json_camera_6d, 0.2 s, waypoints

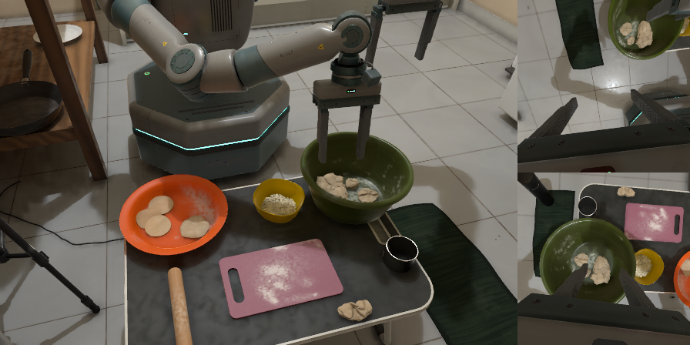R 183 -40 875, 3 87 50, -99 11 -13, 76. L 335 -284 974, -1 73 68, -96 18 -20, 128. Camera 964, 1 -73 -68
{"right": {"position": [0.183, -0.040, 0.875], "rotation": [0.164, 0.486, -0.859, -0.986, 0.108, -0.127], "gripper": 0.076}, "left": {"position": [0.335, -0.284, 0.974], "rotation": [0.266, 0.657, -0.706, -0.964, 0.176, -0.200], "gripper": 0.128}}

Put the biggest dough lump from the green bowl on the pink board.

{"right": {"position": [0.183, -0.032, 0.882], "rotation": [0.164, 0.486, -0.858, -0.986, 0.108, -0.127], "gripper": 0.076}, "left": {"position": [0.335, -0.284, 0.974], "rotation": [0.266, 0.656, -0.707, -0.964, 0.176, -0.199], "gripper": 0.128}}
